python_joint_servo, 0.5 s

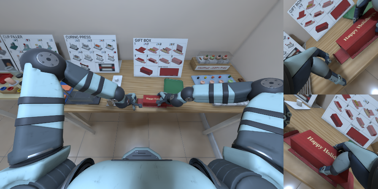R joints 108 42 50 121 32 33 -17, 483 -117 27, 0 31 -95, 100 -2 -1, 59, tips 12 5 104, 18 78 107, 4 75 106, -11 75 103. L joints 120 12 41 121 35 31 6, 463 46 36, -1 -18 -98, -100 8 0, 43, tips 13 11 103, 16 -28 62, 3 -62 105, -8 -31 50. Torso joints 684. Base. Head 0 54. Camera 127 -1 607, 58 0 -81, 0 -100 0
right.servo_j([1.879, 0.726, 0.878, 2.111, 0.550, 0.578, -0.305])
right.gripper.move(0.059)
right.move_thumb(0.012, 0.005, 0.104)
right.move_index(0.018, 0.078, 0.107)
right.move_middle(0.004, 0.075, 0.106)
right.move_ring(-0.011, 0.075, 0.103)
left.servo_j([2.091, 0.218, 0.720, 2.115, 0.603, 0.549, 0.108])
left.gripper.move(0.043)
left.move_thumb(0.013, 0.011, 0.103)
left.move_index(0.016, -0.028, 0.062)
left.move_middle(0.003, -0.062, 0.105)
left.move_ring(-0.008, -0.031, 0.050)
torso.move(0.684)
base.move(0.000, 0.000, 0.000)
head.move(0.000, 0.949)

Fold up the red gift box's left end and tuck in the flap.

right.servo_j([1.876, 0.726, 0.877, 2.112, 0.546, 0.585, -0.309])
right.gripper.move(0.045)
right.move_thumb(0.015, 0.050, 0.092)
right.move_index(0.017, 0.063, 0.108)
right.move_middle(0.004, 0.059, 0.104)
right.move_ring(-0.010, 0.070, 0.103)
left.servo_j([2.064, 0.202, 0.710, 2.102, 0.597, 0.571, 0.109])
left.gripper.move(0.045)
left.move_index(0.017, -0.034, 0.055)
left.move_ring(-0.009, -0.031, 0.049)
